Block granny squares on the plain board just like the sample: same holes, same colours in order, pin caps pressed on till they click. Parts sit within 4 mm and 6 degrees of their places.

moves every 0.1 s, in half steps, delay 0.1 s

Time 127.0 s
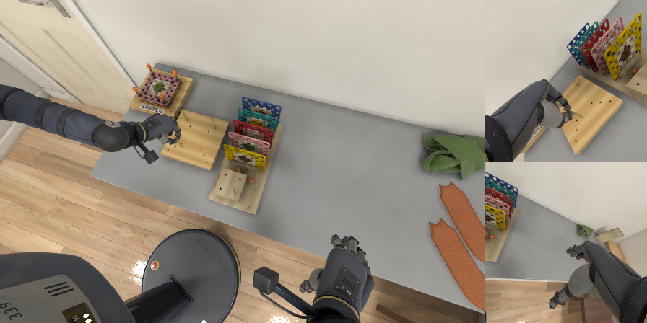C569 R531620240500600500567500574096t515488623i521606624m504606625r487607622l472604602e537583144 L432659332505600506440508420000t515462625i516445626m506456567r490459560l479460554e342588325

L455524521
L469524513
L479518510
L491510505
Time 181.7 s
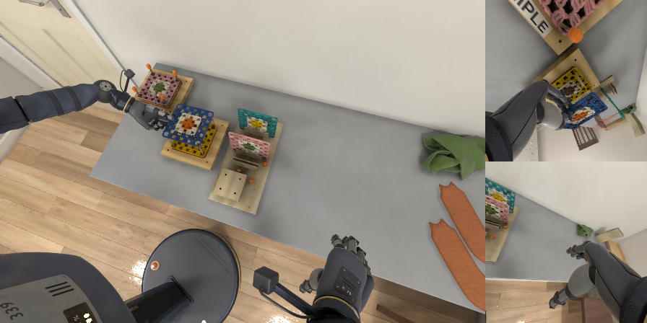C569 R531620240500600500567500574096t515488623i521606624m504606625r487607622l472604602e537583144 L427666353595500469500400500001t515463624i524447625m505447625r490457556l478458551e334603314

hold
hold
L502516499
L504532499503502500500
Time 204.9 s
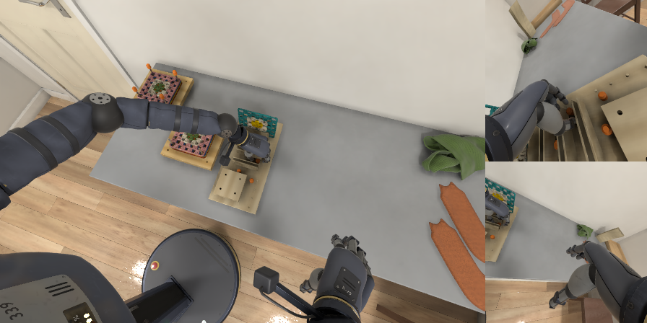C569 R532620240500600500567500574096t515488623i521606624m504606625r487607622l472604602e537583144 L503690322500600500402500520018t515477624i515430625m506457574r490460566l479461559e409607322

hold
L500500500
hold
Lt500496500i500504500
Lt500495500i500505500
hold
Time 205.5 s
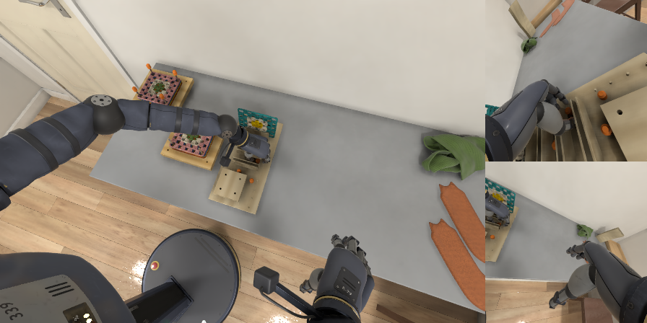C569 R531620240500600500567500574096t515488623i521606624m504606625r487607622l472604602e537583144 L503691322500600500402500520017t515476624i515430625m506457574r490460566l479461559e409608322

Lt500496500i500505500
Lt500496500i500505500
Lt500496500i500505500
Lt500496500i501505500
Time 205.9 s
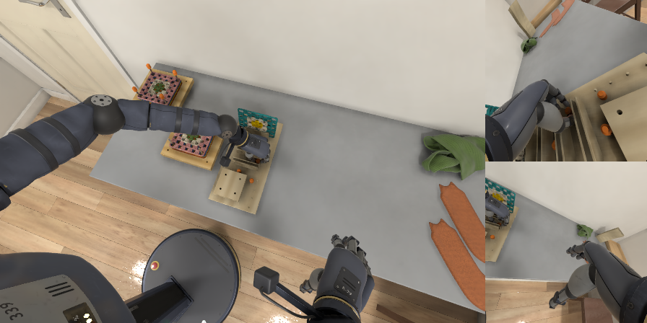C569 R531620240500600500567500574096t515488623i521606624m504606625r487607622l472604602e537583144 L503691322500600500402500520009t515470624i515437626m506457574r490460566l479461559e409608322

Lt500496500i501505500
Lt499500500i500502500
Lt500494498i500507498m500500499r500500499
Lt501488496i502512495m500500497r500500497l501499498
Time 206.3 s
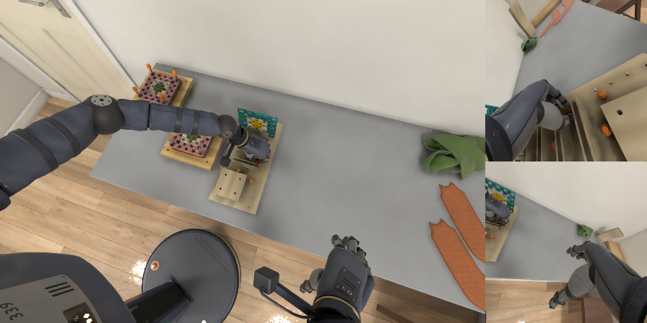C569 R531620240500600500567500574096t515488623i521606624m504606625r487607622l472604602e537583144 L503691322500600500402500520005t515468625i516440626m506457574r490460566l479461559e409608322

Lt502483494i503516493
Lm500500497r500500497l501499497
L498496501t502483494i502515494m500500497r500500497
L498472501t502486496i502513496m500500497l500500498e496476514
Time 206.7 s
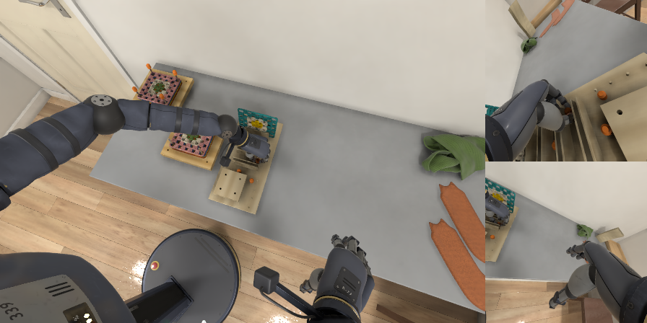C569 R532620240500600500567500574096t515488623i521606624m504606625r487607622l472604602e537583144 L503691322500600500402500520002t515467624i516442625m506456572r491459564l479460557e409608322

L498442501t501492498i501508498m500500497r499500497l500500498
L497408503500498500500t501493498i501506498m500500497r499500497l500500498
L485390505498494501500m500500497l500500498
L457400524500480500500t501492498i501508498m500500497r500499497l500499498
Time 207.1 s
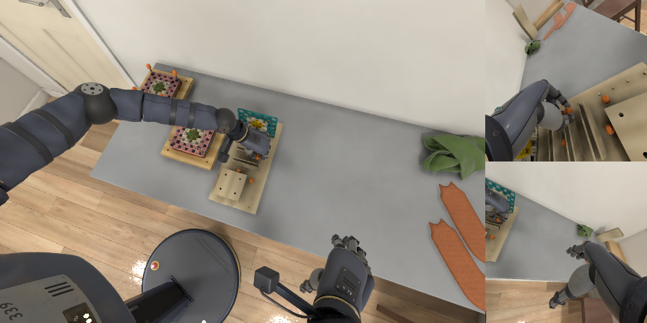C569 R532620240500600500567500574096t515488623i521606624m504606625r487607622l472604602e537583144 L502676323500600500402500519003t515467624i516441625m507456567r490460560l479460554e404596329

L425430544500466500500t501490497i501510497m500500497l500499498e414442538
L401458557499456498500t502489497i502511497m500500497r500499498l500499498
L392474562499450498500t502487496i502513495m500499498r500499498
L392486565500446500500t502485495i503514494l500499499
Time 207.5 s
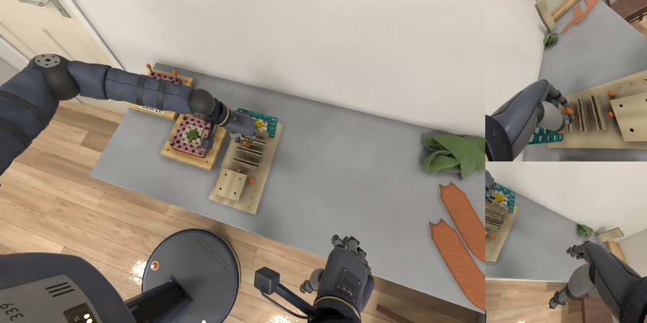C569 R532620240500600500567500574096t515488623i521606624m504606625r487607622l472604602e537583144 L489663331501600501400501497003t515467624i516442625m507456564r490459557l478459552e389588334

L396490564500446500500t502484495i503516494m500499499r500499499
L396488564499448498500t502483494r500498499
L392482565500448497500e407484485
L392482565502448499500i501515494
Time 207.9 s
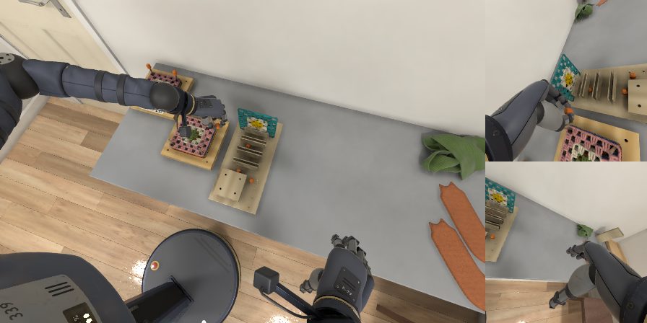C569 R532620240500600500567500574096t515488623i521606624m504606625r487607622l472604602e537583144 L466660345502600501409502459002t516466624i518442625m507455563r490458556l478458551e366587334

L396486564500448500500
L403492563500454500500
L414498559500462500500
L433510545500474500500t503487496i502513495
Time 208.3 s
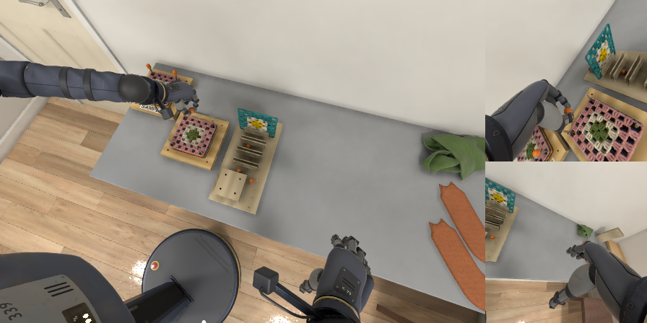C569 R531620240500600500567500574096t515488623i521606624m504606625r487607622l472604602e537583144 L444657359503600502430503429002t515465624i517442625m507455563r490457556l478458551e349584329

L450520530500484500500t502493498i500508497
L469522519t502494499i500506498
L482518513
L492510507501500502500m500500501r500501501
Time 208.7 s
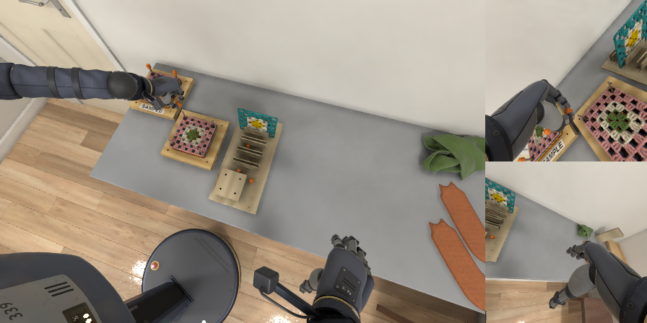C569 R531620240500600500567500574096t515488623i521606624m504606625r487607622l472604602e537583144 L432660367503600503441504420003t516466624i516441625m507455563r490457556l478458551e343583327

hold
hold
hold
L506514495
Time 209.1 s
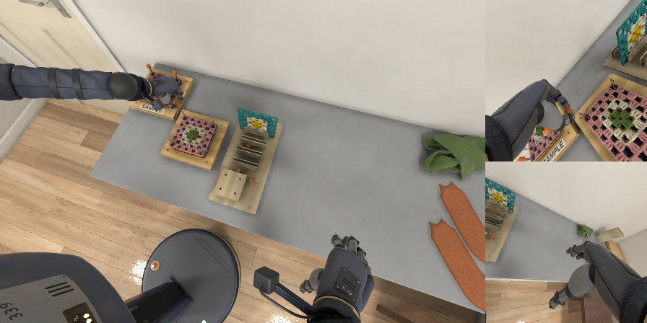C569 R531620240500600500567500574096t515488623i521606624m504606625r487607622l472604602e537583144 L431661368502600503441504420003t516467624i516441625m507455563r490458556l478458551e343584327

L512528492
L509528492
L506520495
L505512496e510500505
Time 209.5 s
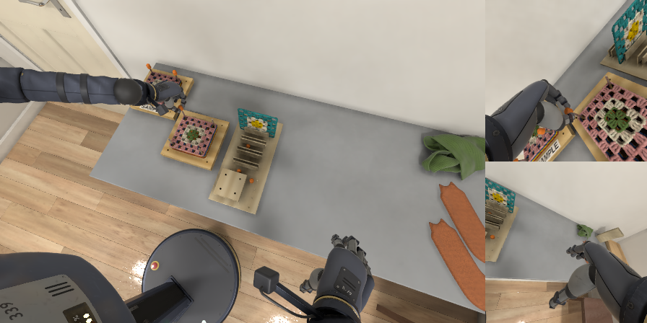C569 R532620240500600500567500574096t515488623i521606624m504606625r487607622l472604602e537583144 L433666366502600503441504420003t516467624i516441625m507455563r490458556l478458551e345586327

L502506499
L498506501
L497510500
L499512498t500493498
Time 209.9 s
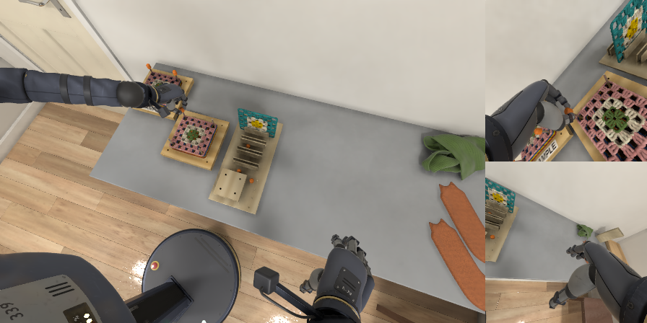C569 R531620240500600500567500574096t515488623i521606624m504606625r487607622l472604602e537583144 L433668366502600503441504420003t516467624i516441625m507455563r490458556l478458551e346586328

L500512500
L500508500
L500504500
hold
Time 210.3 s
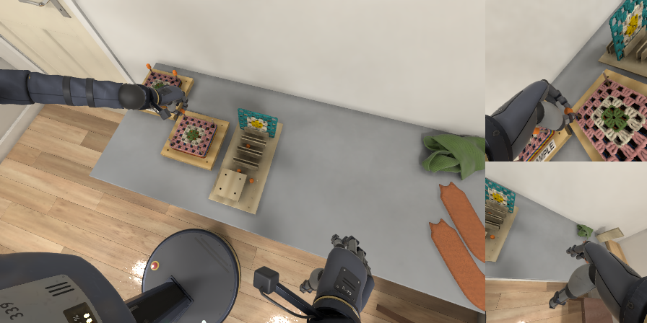C569 R531620240500600500567500574096t515488623i521606624m504606625r487607622l472604602e537583144 L433670366502600503441504420003t516467624i516441625m507455563r490458556l478458551e347587328

hold
L500500500t500495498i501505498
L500502500t500498500i500502500
Lt500501500i500499500
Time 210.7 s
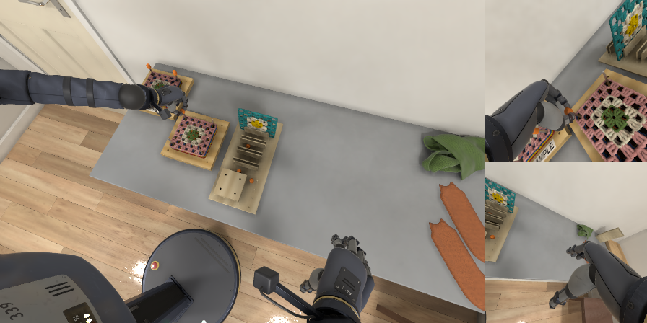C569 R531620240500600500567500574096t515488623i521606624m504606625r487607622l472604602e537583144 L433670366502600503441504420004t516467624i516441625m507455563r490458556l478458551e347587328

Lt500502500i500498500
Lt500503500i499497500
Lt500504500i499496500
Lt500506500i500493500m500501505r500501502l501502502
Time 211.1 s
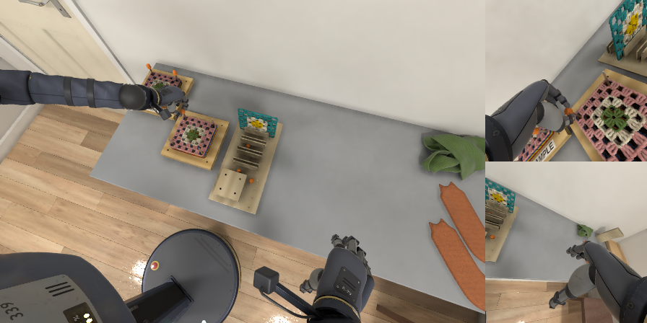C569 R531620240500600500567500574096t515488623i521606624m504606625r487607622l472604602e537583144 L433671366502600503441504420008t516469624i515438625m507455564r490458556l478458551e347587328

Li500494500m500500504r500502507l500501503
Lm500501507l501502505
Lm499499504r500501503l500501503
Lm500500502r500500502l500500502
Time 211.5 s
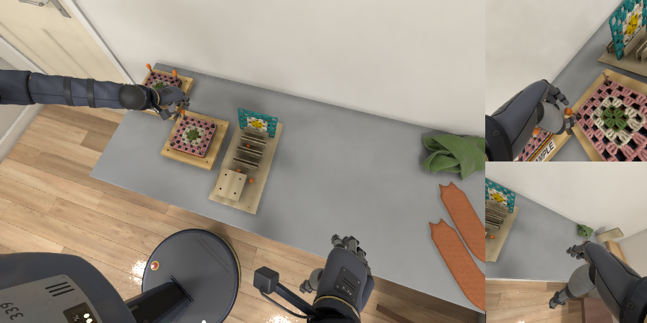C569 R531620240500600500567500574096t515488623i521606624m504606625r487607622l472604602e537583144 L433671366502600503441504420015t516474624i515432626m507456569r490460563l478460555e347587328

Lm500500502r500500502l500500502
Lm500500502
Lr500500502
Lm500500502l500500502
hold
Lt500496500i500504500m500501502r500500501l501501502
L500502503t500496499i500505499m500501501
